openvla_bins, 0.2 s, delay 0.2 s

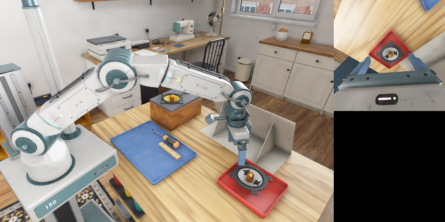R 249 139 742, 16 83 53, -2 -53 85, 110. Base. Camera 718, 0 -85 -53

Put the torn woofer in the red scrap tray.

116 113 119 128 123 136 255 128 128 128
